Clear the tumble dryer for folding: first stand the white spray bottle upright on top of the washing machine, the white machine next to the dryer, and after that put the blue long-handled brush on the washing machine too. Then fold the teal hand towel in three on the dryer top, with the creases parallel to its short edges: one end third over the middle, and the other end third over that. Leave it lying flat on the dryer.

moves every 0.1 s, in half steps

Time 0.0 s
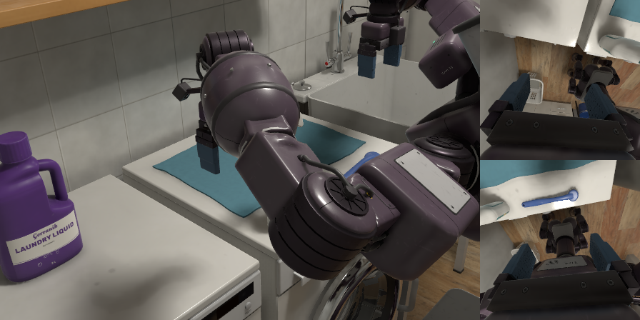C528 R574603540501600500571500571094e619573611 L491610451500600501571499570094e517590372

hold
R504502512 L505498509500510500500e488510506
R508504529 L512494523500524500500e472516519
R515508551 L517490536500536500500
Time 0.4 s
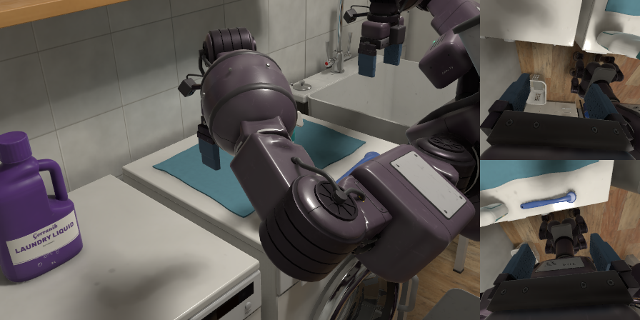C528 R575604543501600500571500571094e622574612 L492609454500600501578499562094e515591374

R518510565 L517488538500540500500
R522510574 L517488538500540500500
R521510577 L517488538500540500500
R522512578e577522523 L517490538500540500500
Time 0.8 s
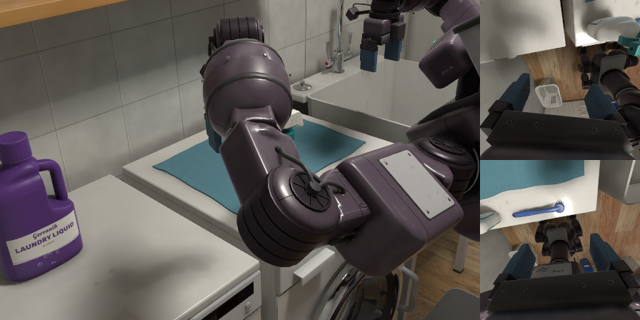C528 R579606558501600499571500571094e634580619 L496606462500600500593499537094e508591380

R522514578 L517490536500540500500
R524512578 L518490536500540500500
R522512578 L517492538500540500500
R521512579 L516494539498540501500
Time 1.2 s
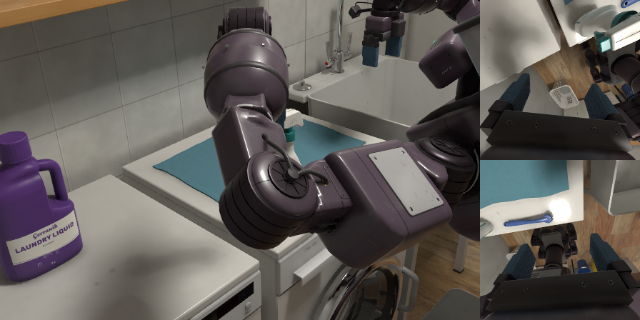C528 R584609574501600499570500571094e650585622 L499605470500600500600500509094e503590387

R521512579 L517494538500538500500
R522510578503500501500e567512499 L519494537500538500500
R524510578 L517498538500540500500
R522512578 L517498538500540500500
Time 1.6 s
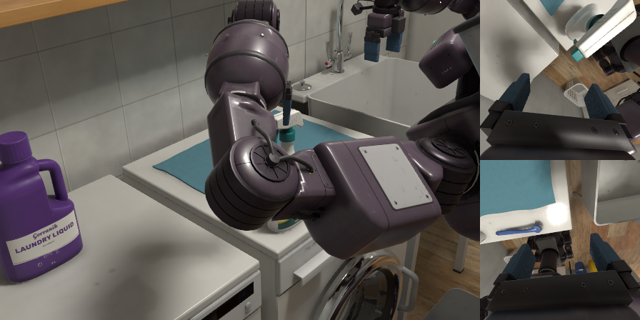C528 R589611590500600500570500571094e664589623 L503604477500600500598500481094e498589395

R521514579 L518500540500540500500
R522512578 L518500540500540500500
R524510578 L518500540500540500500
R524510578 L517500538500538500500
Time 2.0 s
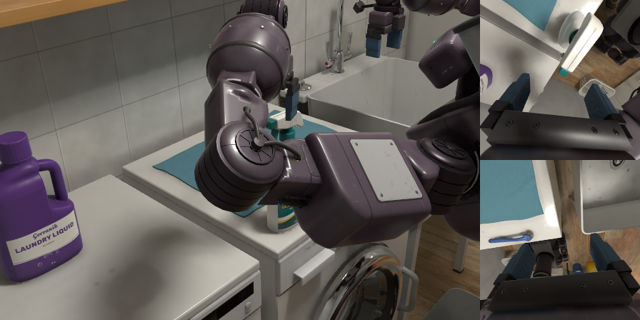C528 R594613606500600500570500571094e674591621 L507604486500600500589500454094e494587403

R521512577 L517500538500538500500
R519512567 L517500538500540500500
R515508555e523498493 L517500538500540500500
R510506537 L515500528500530500500
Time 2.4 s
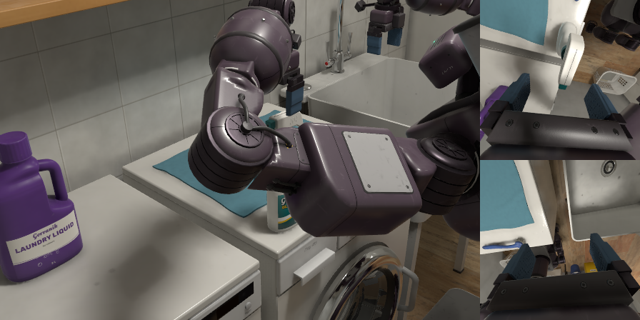C528 R598615619500600500571500571094e680593620 L511604493500600500573500432094e491585412

L507500514
hold
hold
L503502501
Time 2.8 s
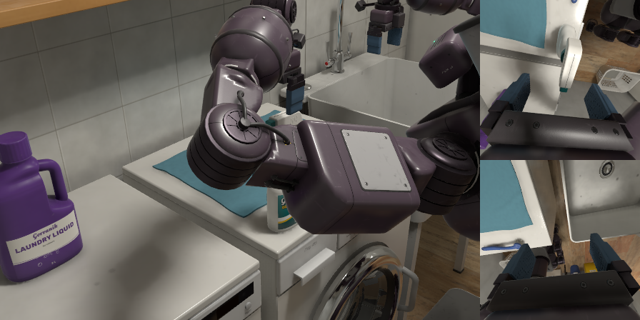C528 R598616621500600500571500571094e681592619 L511604494500600500571500429094e491585414

L520508508
L535520516500502500489
L530542514
L514560506500500500481
